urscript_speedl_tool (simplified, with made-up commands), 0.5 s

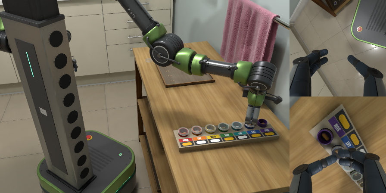R 382 680 834, -2 100 -6, -37 -6 -93, 2, tips 0 -10 128, 12 9 129, -12 9 129. L -459 795 1457, 15 94 31, -43 34 -84, 49, tips 0 34 146, 12 -33 147, -12 -33 147. Base. Camera 1482, -1 55 83, 100 3 0

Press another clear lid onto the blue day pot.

right: speedl(in_tool([-0.001, 0.001, 0.011, 0.00, 0.00, 0.00]), a=5)
right: rq_move(250)
right: set_thumb([0.000, -0.001, 0.003])
right: set_index([0.000, 0.002, 0.001])
right: set_middle([0.000, 0.002, 0.001])
left: speedl(in_tool([0.000, 0.000, 0.000, 0.00, 0.00, 0.00]), a=5)
left: rq_move(155)
left: set_thumb([0.000, 0.000, 0.000])
left: set_index([0.000, 0.000, 0.000])
left: set_middle([0.000, 0.000, 0.000])
set_base([0.000, 0.000, 0.000])
